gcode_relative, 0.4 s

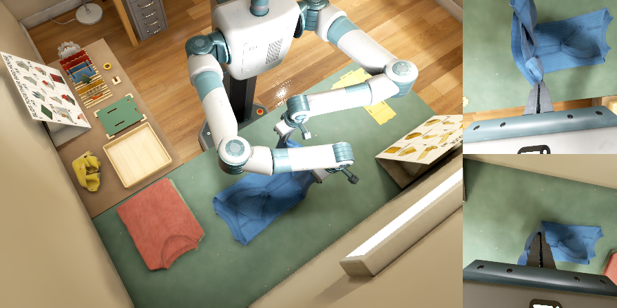R 637 6 271, 0 -1 -100, 17 -99 1, 3. L 429 -29 268, 0 -1 -100, 16 -99 1, 4. Base. Camera 799 -459 1452, -32 16 -94, 43 90 1

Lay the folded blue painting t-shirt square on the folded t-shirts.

T1 G91 G1 X0.5 Y-5.1 Z-0.3 A0.3 B0.0 C0.0 S2.3
T2 G91 G1 X0.5 Y-5.1 Z-0.4 A0.1 B0.0 C0.0 S2.6
M100 (base) 13.0 -97.3 0.0
